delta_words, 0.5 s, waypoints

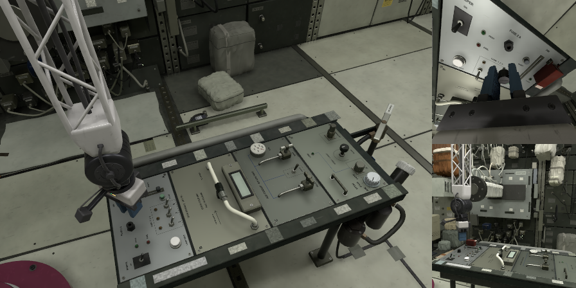R -239 646 418, 0 100 0, -88 0 48, 18. Camera 735, -3 72 69, 100 5 0

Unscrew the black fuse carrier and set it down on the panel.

R right 127 down 3 away 51 cw 33 close 18
